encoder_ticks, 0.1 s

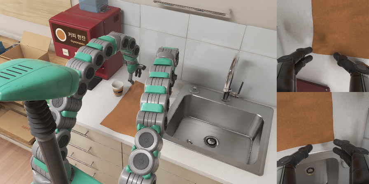R joints -9 18 -6 8 6 27 12, 796 23 976, 22 7 -97, 97 10 23, 50, tips 0 -34 146, 12 33 147, -12 33 147. L joints 0 14 2 14 -2 23 4, 771 240 974, 22 1 -98, -97 -10 -22, 50, tips 0 34 145, 12 -33 147, -12 -33 147. Camera -336 -496 1950, 65 42 -63, 54 -84 1
1946,2256,1982,2138,2118,2350,2190,50,0,-34,146,12,33,147,-12,33,147,2048,2211,2066,2208,2021,2306,2096,50,0,34,145,12,-33,147,-12,-33,147

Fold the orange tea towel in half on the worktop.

1935,2231,1981,2164,2133,2356,2189,50,0,-34,145,12,33,146,-12,33,147,2046,2190,2064,2228,2022,2316,2104,50,0,34,145,12,-33,147,-12,-33,147
